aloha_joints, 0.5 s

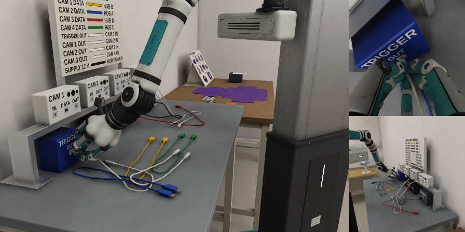R joints -97 81 71 -101 35 -38, 121 711 51, 51 53 -67, -47 -48 -74, 10, tips 0 -13 146, 11 -3 145, 8 11 146, -8 11 146, -11 -3 146. Torso joints 930. Base. Camera -721 848 401, 85 -45 -29, -47 -88 0
[-1.686, 1.417, 1.240, -1.756, 0.615, -0.658, 0.07, 0.000, -0.013, 0.146, 0.011, -0.003, 0.145, 0.008, 0.011, 0.146, -0.008, 0.011, 0.146, -0.011, -0.003, 0.146, 0.930, 0.000, 0.000, 0.000]

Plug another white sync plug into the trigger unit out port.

[-1.665, 1.432, 1.196, -1.736, 0.601, -0.704, 0.00, 0.000, -0.002, 0.140, -0.002, 0.000, 0.137, -0.003, -0.003, 0.136, 0.003, -0.003, 0.135, 0.003, 0.000, 0.136, 0.930, 0.000, 0.000, 0.001]
